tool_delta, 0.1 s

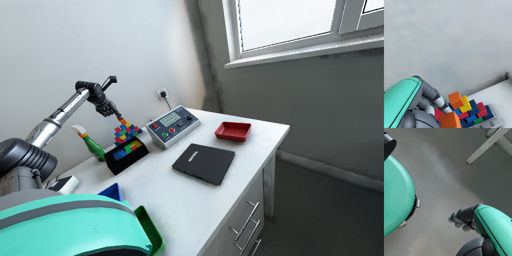R 133 598 -445, -24 94 -23, 67 33 66, 96, tips 15 -12 123, 21 106 124, 4 106 125, -13 107 122, -28 104 102. L -461 185 653, 11 96 25, 72 10 -69, 11, tips 15 -28 124, 15 -65 125, 7 -45 63, -10 -43 56, -22 -42 51. Base. Head 48 15. Camera 1114, -14 48 86, 96 28 0

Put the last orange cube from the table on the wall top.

R499500501500500500500t500500500i500500500m500500500r500500500 L500501498500500500489t501488497i502511496m500500500r500501500l501501500 B499520504 E500501
